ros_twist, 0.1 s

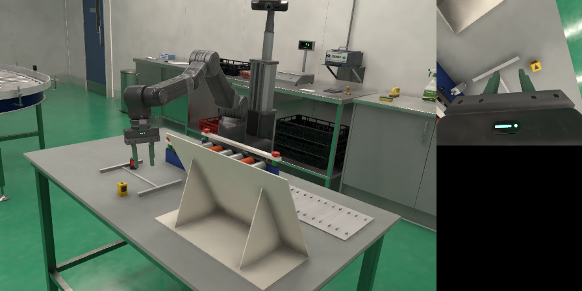R 755 236 111, 1 15 -99, 92 -39 -5, 42. Base. Camera 1420 1218 569, -68 -66 -31, -71 71 6

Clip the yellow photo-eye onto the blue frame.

twist: {linear: {x: 0.150, y: -0.069, z: -0.023}, angular: {x: 0.01, y: -0.10, z: 0.65}}
gripper: {position: 0.042}
cmd_vel: {linear: {x: 0.000, y: 0.000}, angular: {z: 0.00}}
